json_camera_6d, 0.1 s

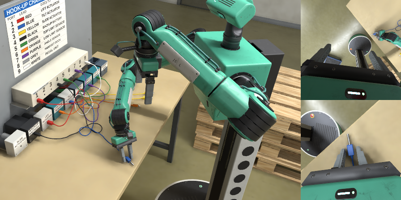R -109 274 1644, 14 94 30, -79 29 -54, 31. L -21 -33 1059, -8 83 56, -25 -56 79, 110. Base. Camera 1968, 8 -83 -56
{"right": {"position": [-0.109, 0.274, 1.644], "rotation": [0.599, 0.154, -0.786, -0.788, 0.291, -0.543], "gripper": 0.031}, "left": {"position": [-0.021, -0.033, 1.059], "rotation": [-0.965, 0.079, -0.250, -0.251, -0.559, 0.790], "gripper": 0.110}, "base": [0.000, 0.000, 0.000]}

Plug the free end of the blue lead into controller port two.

{"right": {"position": [-0.109, 0.274, 1.644], "rotation": [0.599, 0.157, -0.785, -0.788, 0.291, -0.543], "gripper": 0.000}, "left": {"position": [-0.022, -0.033, 1.059], "rotation": [-0.965, 0.079, -0.251, -0.251, -0.559, 0.791], "gripper": 0.110}, "base": [0.000, 0.000, 0.000]}
